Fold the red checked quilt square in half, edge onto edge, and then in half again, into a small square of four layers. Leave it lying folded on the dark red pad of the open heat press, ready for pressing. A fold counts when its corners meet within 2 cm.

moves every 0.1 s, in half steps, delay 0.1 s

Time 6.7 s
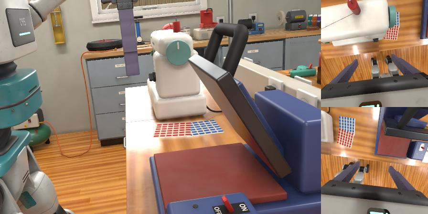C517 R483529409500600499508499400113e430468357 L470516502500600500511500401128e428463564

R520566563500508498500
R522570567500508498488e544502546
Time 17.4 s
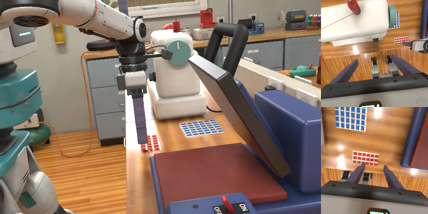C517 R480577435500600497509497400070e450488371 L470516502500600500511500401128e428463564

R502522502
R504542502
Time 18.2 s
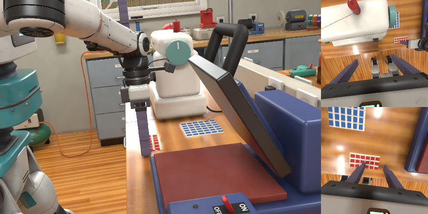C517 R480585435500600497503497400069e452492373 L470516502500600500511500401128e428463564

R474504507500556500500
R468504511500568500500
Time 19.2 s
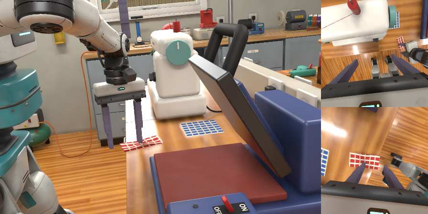C517 R466585446498600499403498477070e454491378 L470516502500600500511500401128e428463564

R494498508502526492500
R500494500503508480497
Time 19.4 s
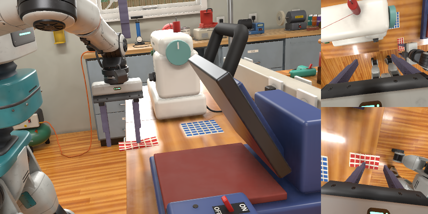C517 R465585448501600500401501488070e454490378 L470517502500600500511500401128e428463564

R504496492503502468500
R504504486503500462495
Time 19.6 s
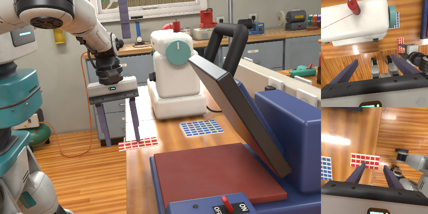C517 R465584447513599501401513489070e453489377 L470516502500600500511500401128e428463564

R505510484505500458500
R506510486505500458500
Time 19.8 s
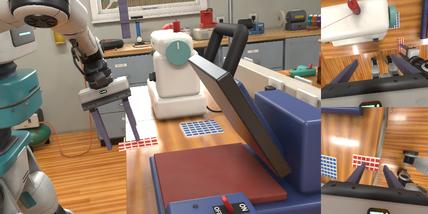C517 R466586445529596503405529489065e452490375 L470516502500600500511500401128e428463564

R516510493505500460500
R526510501505500460504
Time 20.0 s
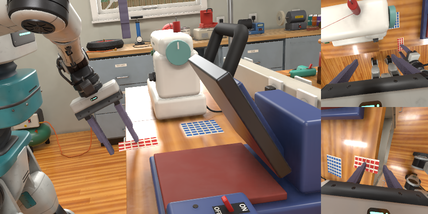C517 R467587444543590505410543490065e453493375 L470516502500600500511500401128e428463564

R530508505503500464500e515532525
R526506505503500472489
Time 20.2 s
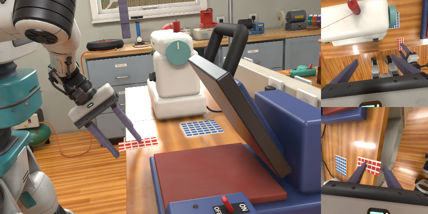C517 R471588444555583506417556491069e454497377 L470517502500600500511500401128e428463564

R510498502503500484500
R496490500500500494467
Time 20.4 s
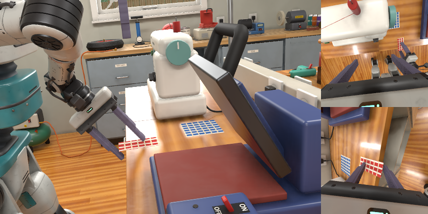C517 R472588445561579507421561491068e455499378 L470517502500600500511500401128e428463564

R488486498
R486484498500500500484
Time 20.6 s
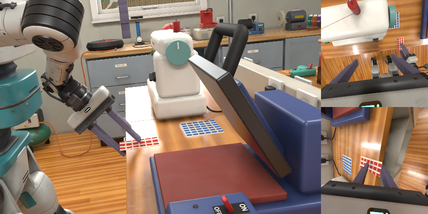C517 R470586444561579507422561491036e455498378 L470516502500600500511500401128e428463564

R486484500
R486490500500500500470
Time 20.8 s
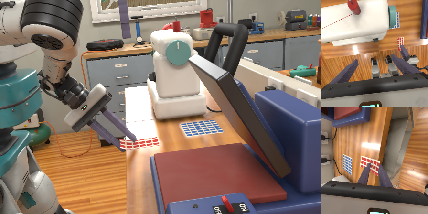C517 R469585444561579507422562491030e455498378 L470516502500600500511500401128e428463564

R492494500
hold
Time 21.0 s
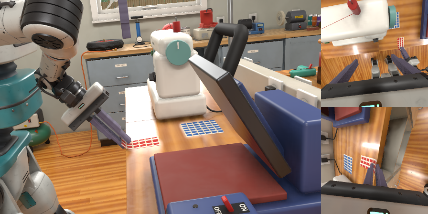C517 R468584444561579507422562491002e455498378 L470516502500600500511500401128e428463564

hold
R502500500500500502500
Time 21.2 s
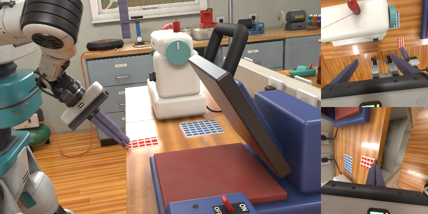C517 R468584444561579507422562491002e455498378 L470516502500600500511500401128e428463564

R506490500500500508500
R512478500498500514500
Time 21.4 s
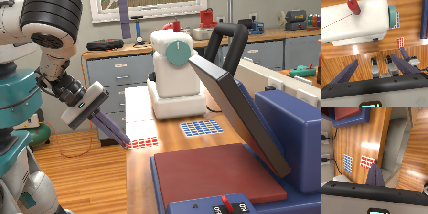C517 R468583444559580507420560491002e454496377 L470517502500600500511500401128e428463564

R516472501495500522500
R518470501497500528500
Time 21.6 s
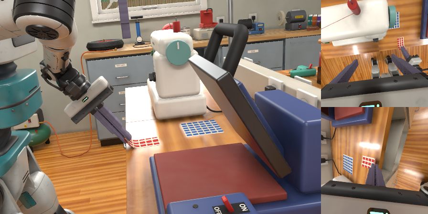C517 R470580444553585505416553490002e453491375 L470516502500600500511500401128e428463564

R522474501495500540500
R524482501494500550500
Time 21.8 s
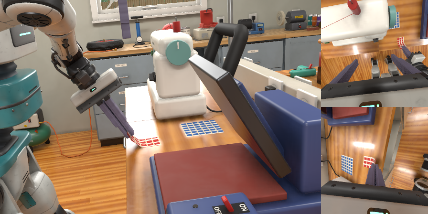C517 R473577444540592503409540489002e450486373 L470516502500600500511500401128e428463564

R522486505496500552500
R518488505496500546500
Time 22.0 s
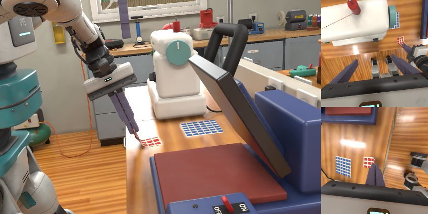C517 R476575445521598502403521489002e450484373 L470517502500600500511500401128e428463564

R508492502497500528500e509496518
hold
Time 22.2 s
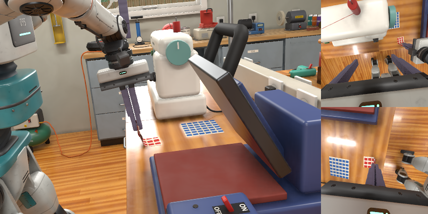C517 R477574445509600501401509489002e451484375 L470516502500600500511500401128e428462564

R498500500
hold
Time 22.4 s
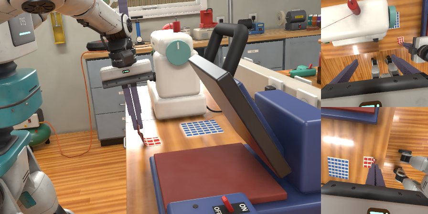C517 R477574445509600501401509489002e451483376 L470516502500600500511500401128e428462564

hold
hold
R510506500497496518500
